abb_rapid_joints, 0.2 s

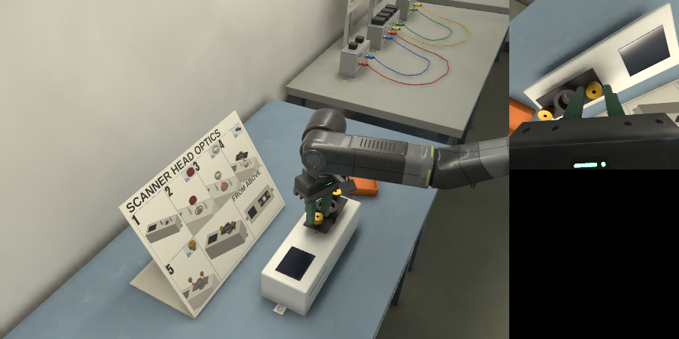R joints -19 41 51 0 88 -143, 653 136 944, 1 0 -100, 30 95 0, 32. Torso joints 291. Base. Camera 287 805 1666, 50 -61 -62, -79 -62 -3
MoveAbsJ [-19.0,40.9,50.8,0.0,87.8,-143.2], vmax, fine, tool0;
g_MoveTo 31.6;
Set_torso [290.8];
Set_base [0.0,0.0,0.0];

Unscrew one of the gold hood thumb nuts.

MoveAbsJ [-19.1,41.0,50.7,-0.2,88.0,-114.6], vmax, fine, tool0;
